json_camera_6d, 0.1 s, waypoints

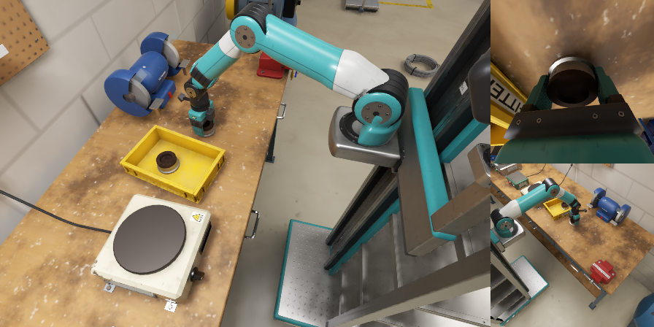R -161 -149 1030, 1 60 80, 44 -72 53, 69. Camera 1644, -1 -60 -80
{"arm": {"position": [-0.161, -0.149, 1.030], "rotation": [-0.897, -0.348, 0.273, 0.442, -0.723, 0.531], "gripper": 0.069}}

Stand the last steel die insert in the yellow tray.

{"arm": {"position": [-0.162, -0.171, 0.984], "rotation": [-0.897, -0.349, 0.271, 0.442, -0.723, 0.531], "gripper": 0.059}}
